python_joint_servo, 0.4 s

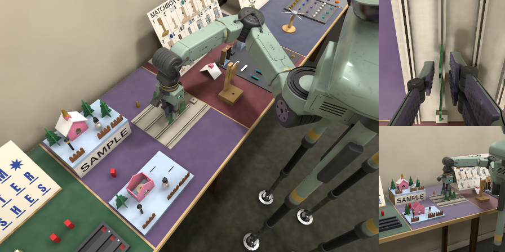R joints 50 98 -81 120 -78 93 -7, 629 83 67, 0 0 -100, 98 -20 0, 20. Torso joints 613. Base. Camera 305 590 827, 25 -52 -82, -90 -44 0
arm.servo_j([0.866, 1.717, -1.421, 2.101, -1.369, 1.621, -0.114])
arm.gripper.move(0.020)
torso.move(0.613)
base.move(0.000, 0.000, 0.000)

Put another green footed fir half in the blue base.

arm.servo_j([0.867, 1.704, -1.446, 2.110, -1.394, 1.605, -0.111])
